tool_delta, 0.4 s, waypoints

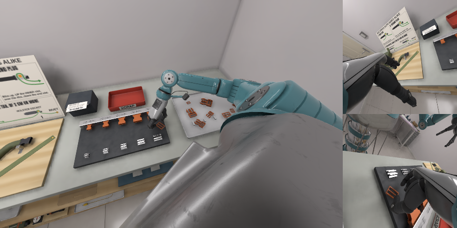R -62 493 333, 0 100 0, -66 0 -75, 21, tips 17 22 107, 17 72 108, 6 44 74. L -451 301 19, 0 100 0, 75 0 -66, 96, tips 15 12 123, 21 -106 124, 4 -106 125. Base. Head -49 52. Camera 528, 0 78 62, 100 0 0

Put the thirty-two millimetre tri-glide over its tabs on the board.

R500495526501499496499t500500500i500500500m500500500
